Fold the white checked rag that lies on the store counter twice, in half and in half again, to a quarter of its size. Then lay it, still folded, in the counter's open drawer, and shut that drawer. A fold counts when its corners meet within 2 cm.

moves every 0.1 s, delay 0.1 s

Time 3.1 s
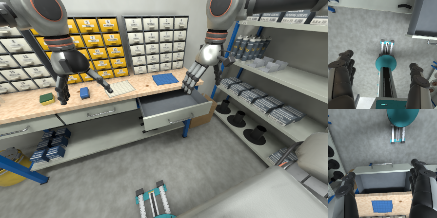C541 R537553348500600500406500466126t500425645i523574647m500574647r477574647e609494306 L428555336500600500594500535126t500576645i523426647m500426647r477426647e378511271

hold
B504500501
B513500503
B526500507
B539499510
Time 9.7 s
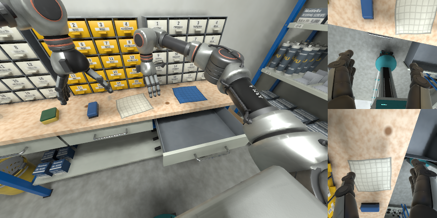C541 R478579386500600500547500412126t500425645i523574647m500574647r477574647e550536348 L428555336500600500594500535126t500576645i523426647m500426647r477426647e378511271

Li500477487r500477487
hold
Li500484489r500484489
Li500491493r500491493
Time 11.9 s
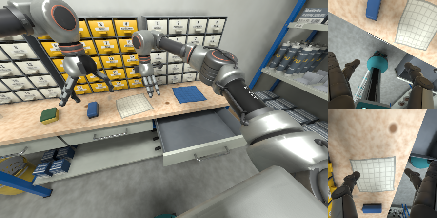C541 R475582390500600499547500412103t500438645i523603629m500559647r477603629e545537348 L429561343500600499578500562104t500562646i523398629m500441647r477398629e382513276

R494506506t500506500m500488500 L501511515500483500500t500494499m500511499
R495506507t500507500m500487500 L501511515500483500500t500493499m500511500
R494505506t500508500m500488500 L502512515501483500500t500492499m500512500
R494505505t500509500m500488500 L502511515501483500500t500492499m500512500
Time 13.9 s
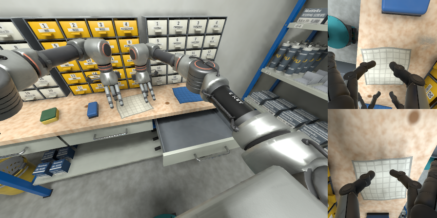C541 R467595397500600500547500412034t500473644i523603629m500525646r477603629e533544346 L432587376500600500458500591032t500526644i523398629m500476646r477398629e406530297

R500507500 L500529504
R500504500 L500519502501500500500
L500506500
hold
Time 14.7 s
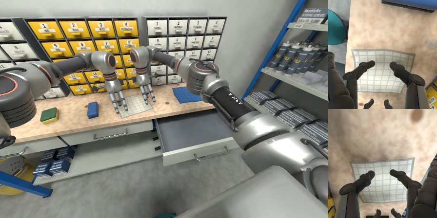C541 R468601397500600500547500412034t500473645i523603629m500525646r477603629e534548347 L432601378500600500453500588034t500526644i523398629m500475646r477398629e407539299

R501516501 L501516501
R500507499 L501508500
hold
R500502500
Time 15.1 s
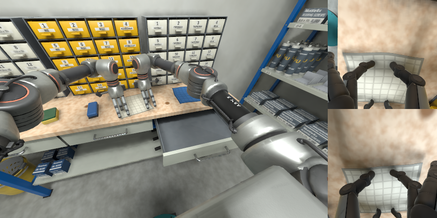C541 R468607397500600500546500411034t500473645i523603629m500525646r477603629e534550347 L433607378500600500454500589034t500526644i523398629m500475646r477398629e408541300

hold
hold
L499502500t500500501m500500501
L499503500
R500503501t500500501 Lt500501501
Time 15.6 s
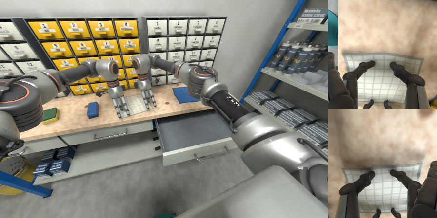C541 R468607397500600500546500411034t500473645i523603629m500525646r477603629e534550347 L432607379500600500454500589034t500526645i523398629m500475646r477398629e408541300

R500503501500500500500m500500501
L500504501
hold
Lm500499500
hold
Rt500504500m500497500 Lt500497500m500502500
Rt500506500m500495500 Lt500495500m500504500
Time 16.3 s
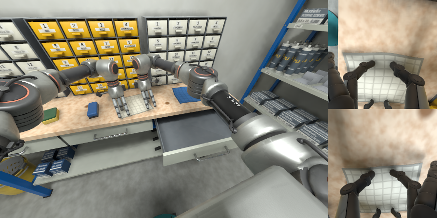C541 R468607397500600500546500411033t500473645i523603629m500525647r477603629e535550348 L433607379500600500454500589033t500526645i523398629m500475646r477398629e408541300

R499504501m500495500 Lt500495500
Rt500506500m500495500 Lt500495500m500504500
Rt500505500m500495500 Lt500495500m500504500
Rt500505500m500495500 Lt500495500m500504500
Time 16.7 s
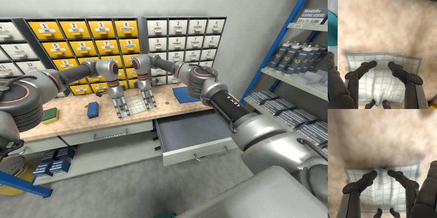C541 R468607397500600500546500411021t500480645i523603629m500519646r477603629e534550348 L432607379500600500454500589024t500522645i523398629m500480646r477398629e408541300

Rt500505500m500496500 Lt500496500m500504500
Rt500505500m500496500 Lt500496500m500504500
Rt500504500m500496500 Lt500496500m500504500
Rt500504500m500496500 Lt500496501m500504501
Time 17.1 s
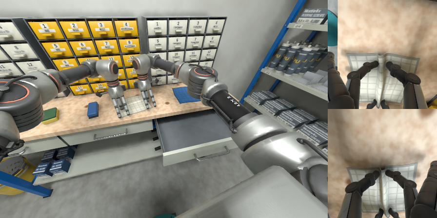C541 R468607397500600500546500411010t500485645i523603629m500514646r477603629e534550347 L432607379500600500454500589015t500517644i523398629m500485646r477398629e408541300

Rt500504500m500496500 Lm500504501
Rt500504501m500496501 Lt500496501m500504501
Rt500503501m500496501 Lt500496500m500505500
Rt500504501m500496501 Lt500495500m500505500
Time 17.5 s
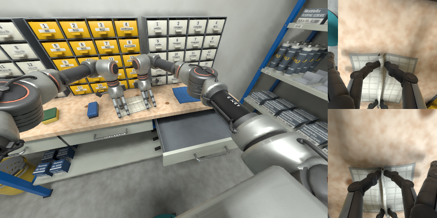C541 R468607397500600500546500411001t500490645i523603629m500509647r477603629e534550348 L432607379500600500454500589004t500512645i523398629m500490647r477398629e408541300

Rt500505500m500495500 Lt500495500m500505500
R500504501t500503500m500494500 Lt500499500m500506500
Rt500505498i500499501m500493497r500499501 Lt500496498i500500501m500507497r500500501
R500504501t500509496i500495504m500487494r500495504 Lt500492496i500502502m500513494r500502502
Rt500513494i500494505m500482491r500494505 Lt500488495i500506505m500517492r500506505
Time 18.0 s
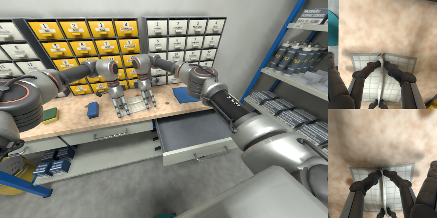C541 R468607397500600500546500411000t500490646i523603629m500508648r477603629e534550348 L433607379500600500454500589002t500511645i523397629m500491647r477397629e408541300

Ri500494505r500494505 Li500506505r500506505
Ri500494505r500494505 Li500506505r500506505
Ri500494505r500494505 Li500506505r500506505
Ri500493505r500493505 Li500507505r500507505
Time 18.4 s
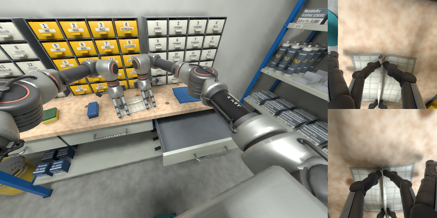C541 R468607397500600500546500411000t500491646i523596635m500508647r477596635e535550348 L433607379500600500454500589000t500510645i523403634m500492647r477403634e408541300

R500501501i500493505r500493505 L500501500i500507504r500507504
R500486499i500496503r500496503 L500487499i500507504r500507504
R501469497i500496502r500496502 L500471497i500507504r500507504
R502459492500501500500i500499500r500499500 L501462493i500507504r500507504
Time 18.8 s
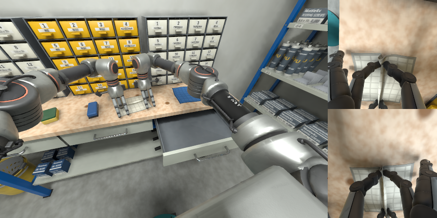C541 R468602396500600500546500411000t500491646i523589640m500508647r477589640e535546347 L433603378500600500454500589000t500510645i523412640m500492647r477412640e407537298

R503459487500502500500 L502462489500501500500i500507504r500507504
R506469479500503500500i500497502r500497502 L504468482500503500500i500507503r500507503
R509481468500504500500i500494503r500494503 L506477474500505500500
R511491459499505500500i500495503r500495503 L508488464499506500500
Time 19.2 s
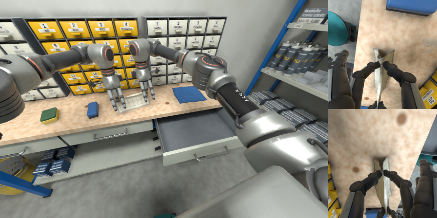C541 R470588391500600500543501410000t500491646i523587641m500508647r477587641e540540348 L434589373500600500456500590000t500510645i523419644m500492647r477419644e404529296

R513497452499506500500 L510495456499506499500i500501501r500501501
R513499450499506500500i500498501r500498501 L511499453499507499500
R513500450498505499500 L510501454499507500500e477486480
R512502452498505499500 L509507460499506500500e482491484
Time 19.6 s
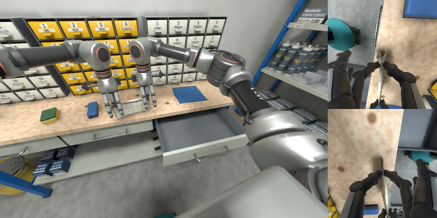C541 R476585368499600501535502406000t500491646i523582644m500508647r477581644e557539349 L438586353500600501466499594000t500510645i523422645m500492647r477422645e389519284

R511506457498506500500i500499500r500499500 L507515469499506499500e486499490
R508517470498505500500i500499500r500499500 L504525482498505499500
R504528484499504499500i500498500r500499500 L501532495498503499500
R501533498499503499500i500498501r500498501 L498531508499502500500
